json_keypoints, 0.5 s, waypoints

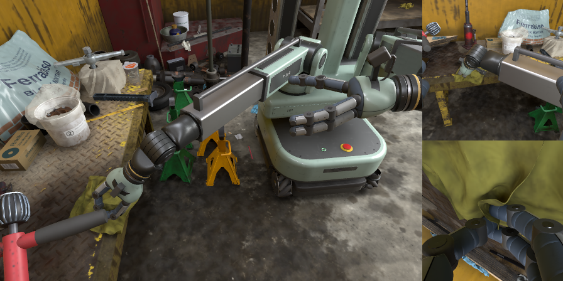R 554 -820 473, 18 -71 -68, 51 66 -55, 0, tips 0 -3 146, 12 5 148, -12 -1 146. L 540 -370 759, -27 -95 -18, -96 28 0, 126, tips 0 75 145, 12 -74 147, -12 -74 147. Camera 916 -546 1024, -73 3 -68, 8 100 -4
{"right": {"points": [531.9, -735.2, 555.5, 548.4, -826.5, 478.8, 558.6, -813.3, 467.8], "thumb": [0.0, -3.1, 145.6], "index": [11.5, 4.7, 147.5], "middle": [-11.5, -1.0, 145.7]}, "left": {"points": [573.1, -256.2, 780.5, 470.2, -349.4, 759.3, 610.5, -390.0, 759.4], "thumb": [0.0, 75.1, 145.5], "index": [11.5, -74.1, 146.5], "middle": [-11.5, -74.1, 146.5]}}

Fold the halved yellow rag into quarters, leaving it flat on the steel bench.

{"right": {"points": [527.8, -742.8, 553.7, 543.9, -834.7, 477.5, 554.5, -821.2, 466.2], "thumb": [0.0, 10.8, 138.3], "index": [11.5, -8.0, 141.7], "middle": [-11.5, -9.0, 141.6]}, "left": {"points": [573.3, -256.1, 780.6, 470.3, -349.3, 759.3, 610.7, -389.8, 759.4]}}
